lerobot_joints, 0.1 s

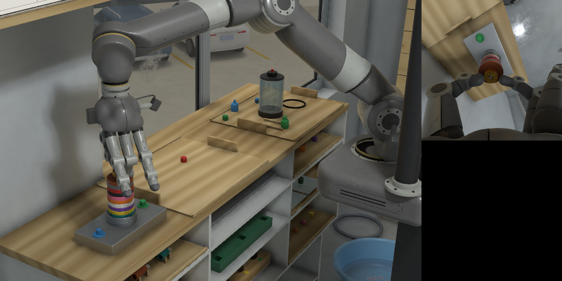R joints -33 44 39 65 -54 95 -113, 451 539 154, 0 0 -100, -89 46 0, 29, tips 0 -27 158, 30 123 158, 0 25 160, -30 122 159. Torso joints 663. Base. Camera -487 1555 812, 52 -76 -39, -82 -57 1
{"j1.pos": -33.1, "j2.pos": 43.7, "j3.pos": 38.5, "j4.pos": 64.9, "j5.pos": -54.4, "j6.pos": 94.9, "j7.pos": -112.8, "grip.pos": 19, "thumb_x.pos": 0.0, "thumb_y.pos": -27.3, "thumb_z.pos": 158.2, "index_x.pos": 30.3, "index_y.pos": 123.3, "index_z.pos": 158.4, "middle_x.pos": 0.0, "middle_y.pos": 24.6, "middle_z.pos": 159.9, "ring_x.pos": -30.3, "ring_y.pos": 122.4, "ring_z.pos": 159.1, "t1.pos": 663.3, "forward.pos": 0.0, "left.pos": 0.0, "turn_left.pos": 0.0}

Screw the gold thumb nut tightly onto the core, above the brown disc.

{"j1.pos": -33.1, "j2.pos": 43.7, "j3.pos": 38.7, "j4.pos": 65.1, "j5.pos": -54.5, "j6.pos": 94.9, "j7.pos": -114.2, "grip.pos": 19, "thumb_x.pos": 0.0, "thumb_y.pos": -27.7, "thumb_z.pos": 158.3, "index_x.pos": 30.3, "index_y.pos": 124.8, "index_z.pos": 157.3, "middle_x.pos": 0.0, "middle_y.pos": 24.7, "middle_z.pos": 159.8, "ring_x.pos": -30.3, "ring_y.pos": 125.7, "ring_z.pos": 155.9, "t1.pos": 663.3, "forward.pos": 0.0, "left.pos": 0.0, "turn_left.pos": 0.0}
